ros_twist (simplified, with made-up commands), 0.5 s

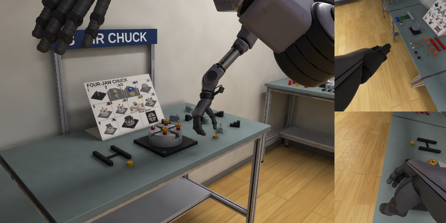R -1 -292 953, -33 26 -91, 93 25 -27, 49, tips 15 14 125, 23 79 126, 5 79 125, -11 40 66, -27 38 59. L 447 331 1402, -6 -50 -87, -78 -52 35, 29, tips 55 -104 74, 30 -143 97, 5 -154 102, -20 -144 98, -44 -119 89. Base. Camera 452 823 1410, -22 -93 -30, -97 23 1

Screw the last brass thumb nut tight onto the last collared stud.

right_twist: {linear: {x: -0.072, y: 0.004, z: -0.011}, angular: {x: 0.13, y: -0.31, z: 0.30}}
right_gripper: {position: 0.049}
right_thumb: {thumb_x: 0.000, thumb_y: 0.000, thumb_z: 0.000}
right_index: {index_x: 0.000, index_y: 0.000, index_z: 0.000}
right_middle: {middle_x: 0.000, middle_y: 0.000, middle_z: 0.000}
right_ring: {ring_x: 0.000, ring_y: 0.000, ring_z: 0.000}
right_little: {little_x: 0.000, little_y: 0.000, little_z: 0.000}
left_twist: {linear: {x: 0.000, y: 0.000, z: 0.000}, angular: {x: 0.00, y: 0.00, z: 0.00}}
left_gripper: {position: 0.029}
left_thumb: {thumb_x: 0.000, thumb_y: 0.000, thumb_z: 0.000}
left_index: {index_x: 0.000, index_y: 0.000, index_z: 0.000}
left_middle: {middle_x: 0.000, middle_y: 0.000, middle_z: 0.000}
left_ring: {ring_x: 0.000, ring_y: 0.000, ring_z: 0.000}
left_little: {little_x: 0.000, little_y: -0.003, little_z: -0.004}
cmd_vel: {linear: {x: 0.000, y: 0.000}, angular: {z: 0.000}}
